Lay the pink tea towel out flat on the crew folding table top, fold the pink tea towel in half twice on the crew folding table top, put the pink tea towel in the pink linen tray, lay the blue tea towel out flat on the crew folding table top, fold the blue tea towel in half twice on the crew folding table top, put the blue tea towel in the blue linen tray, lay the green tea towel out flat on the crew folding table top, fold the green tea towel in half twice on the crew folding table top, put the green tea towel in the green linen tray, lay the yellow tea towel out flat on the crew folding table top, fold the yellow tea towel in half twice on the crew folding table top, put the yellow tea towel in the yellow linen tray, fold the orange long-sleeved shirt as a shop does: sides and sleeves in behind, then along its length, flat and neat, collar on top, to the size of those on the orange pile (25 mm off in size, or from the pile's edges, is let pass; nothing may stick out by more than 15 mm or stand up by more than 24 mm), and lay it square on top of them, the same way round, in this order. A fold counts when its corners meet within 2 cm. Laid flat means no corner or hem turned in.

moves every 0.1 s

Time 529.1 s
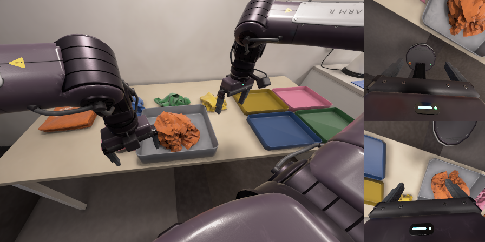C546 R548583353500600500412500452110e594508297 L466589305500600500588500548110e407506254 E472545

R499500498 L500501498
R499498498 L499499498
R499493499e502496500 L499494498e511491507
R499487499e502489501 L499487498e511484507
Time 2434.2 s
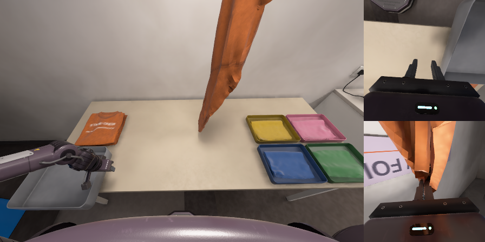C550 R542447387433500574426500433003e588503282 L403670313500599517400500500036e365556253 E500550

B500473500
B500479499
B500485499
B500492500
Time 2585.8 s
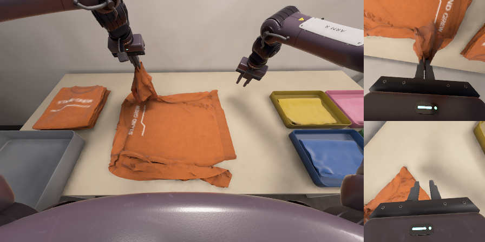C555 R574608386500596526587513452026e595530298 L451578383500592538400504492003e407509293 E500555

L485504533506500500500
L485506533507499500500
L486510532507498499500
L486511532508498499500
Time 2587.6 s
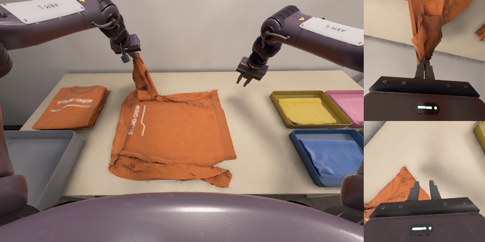C555 R574607386500596526587513452026e595530298 L440586413500582557401508489003e412521302 E500555

hold
hold
hold
B501496500
B503487500
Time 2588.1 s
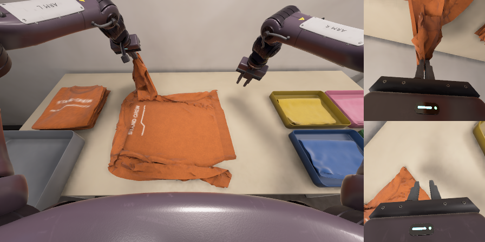C555 R574607386500596527587513452026e596530298 L441586413500582557401508489003e412521302 E500555

B505475501
B508463501
B510454501
B511448501
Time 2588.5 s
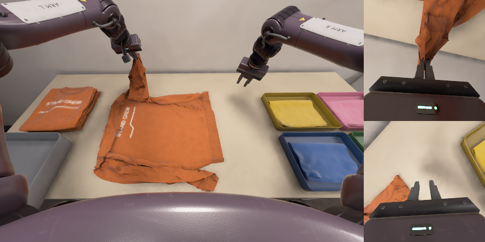C555 R575607386500596527587513452026e596531298 L441586413500582557401508489003e413521303 E500555

B512445501
B512445501
B511447501
B510451501
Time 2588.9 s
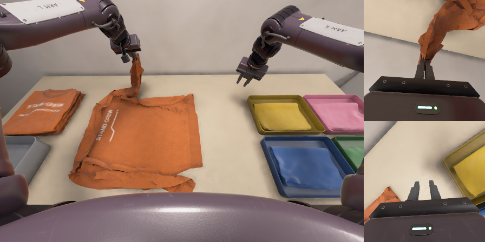C555 R574608386500596526587513452026e592531297 L440586412500582557401508489003e409521301 E500555

B509458501
B507467501
B505479501
L505498499501500500500 B503490500
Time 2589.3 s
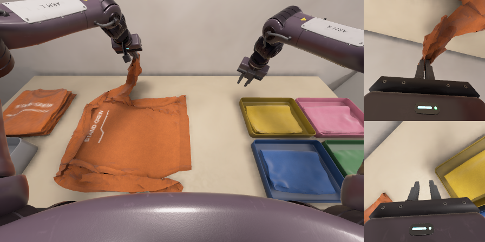C555 R577607386500596526587513452026e599530298 L443586413500582557401508488003e416520302 E500555

hold
hold
hold
hold
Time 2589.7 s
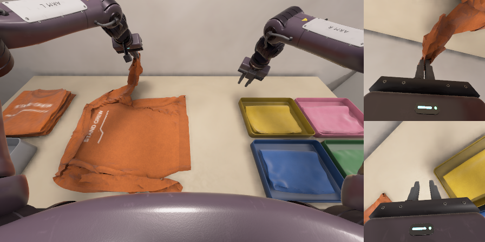C555 R577607387500596527587513452026e600531298 L444586413500582558401508488003e417520303 E500555

hold
hold
hold
hold
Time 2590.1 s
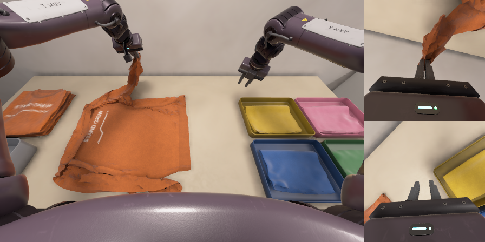C555 R577607386500596526587513452026e600531298 L444586413500582558401508489003e417520303 E500555

hold
hold
Le500506503
L500500499e497514504
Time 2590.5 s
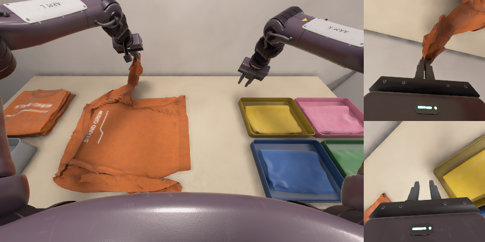C555 R577607387500596526587513452026e600531298 L444586413500582558401508489003e416521303 E500555

Le496519505
Le496520505
Le497519505
Le499519505
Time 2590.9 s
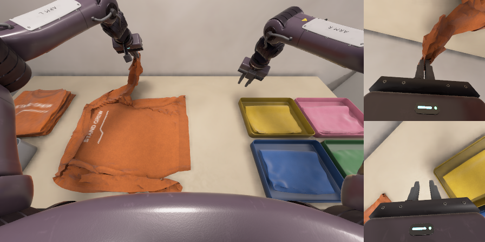C555 R577607387500596526587513452026e600531298 L444586413500582558401508489003e414529305 E500555

Le500520505
Le501520505
Le502519504
Le503518504
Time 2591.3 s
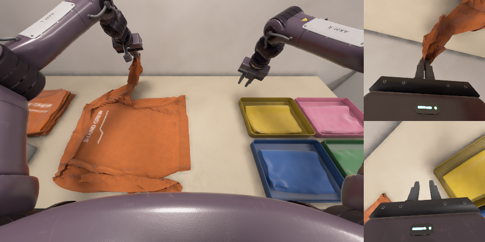C555 R577607386500596526587513452026e600530298 L444585413500582558401508489003e413537306 E500555

Le504518504
Le505518504
Le505517504
Le506518504
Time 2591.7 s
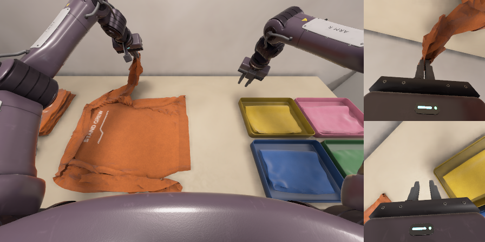C555 R577607386500596526587513452026e600531298 L444586413500582558401508489003e414546307 E500555

Le508518503
Le508518503
Le509517503
Le509515502
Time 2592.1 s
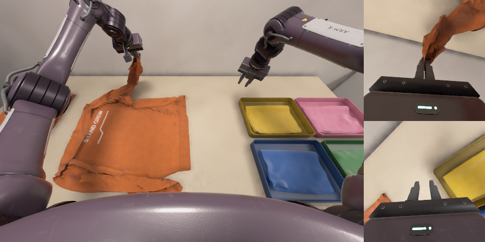C555 R577607386500596526587513452026e600530298 L444586413500582558401508489003e416554308 E500555

Le510516502
Le511515502
Le512516502
Le512515501
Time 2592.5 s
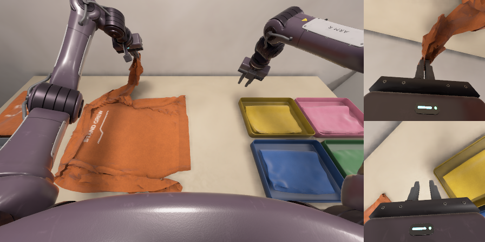C555 R577607386500596526587513452026e600531298 L444586413500582557401508489003e421561309 E500555

Le513515501
Le513515500
Le514515500
Le514515499
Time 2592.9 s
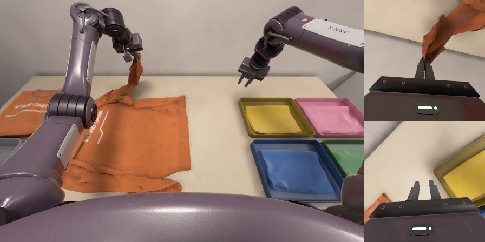C555 R577607386500596526587513452026e600530298 L444586413500582557401508489003e426568309 E500555

Le514515499
L501501501
L503503504502499500500
L507507509503499499500
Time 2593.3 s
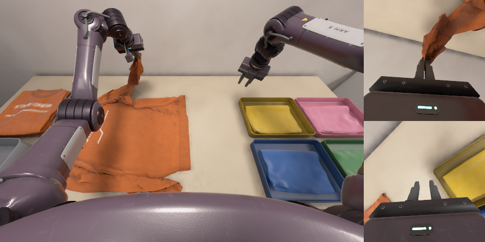C555 R577607386500596526587513452026e600531298 L445586415500581559401509488003e429572308 E500555

L511511513503499499500
L514513516504498499500
L515513518505498498500
L515514519505499498500
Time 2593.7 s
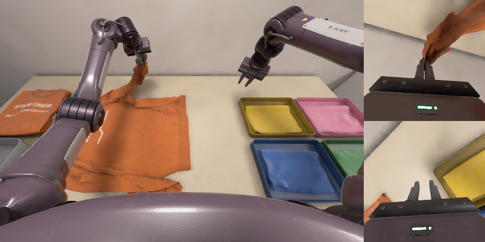C555 R577607386500596526587513452026e600530298 L451592422500578562402511486003e430572308 E500555

L514513519505499498500
L512515518505498498500
L511517517504498498500
L509520514504498499500
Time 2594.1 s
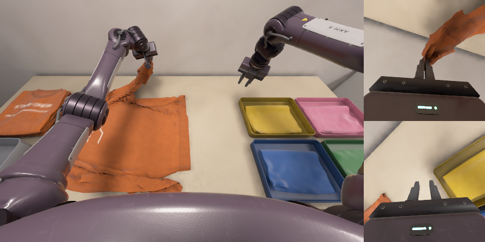C555 R577607386500596526587513452026e600530298 L456600431501575567402515485003e433570310 E500555

L508522512503498499500
L508525510503499498500
L507524509503499498500
L506525508502499499500
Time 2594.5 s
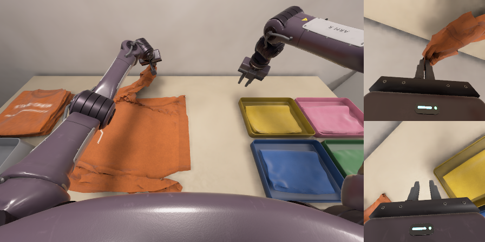C555 R577607386500596526587513452026e600530298 L459610436501572569403517483003e438569310 E500555

L505522508502499499500
L504516505502499499500
L503510501e516492501
L501505498e509496500
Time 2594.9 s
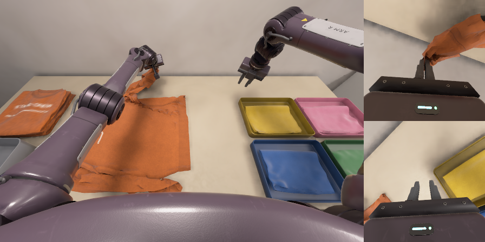C555 R577607386500596526587513452026e600531298 L461617439501571571403518483003e446565312 E500555

Le504498500
hold
hold
hold
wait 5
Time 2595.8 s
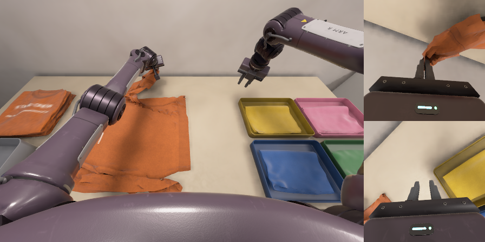C555 R577608386500596526587513452026e600531298 L461618439501571571403518483003e447565312 E500555

R500502499e497503502 L499501497e501500501
R500508499e497509502 L499507497e501506501
R499515499e498516502 L499516497e502513501
R499522499e498520502 L499522498e504514501
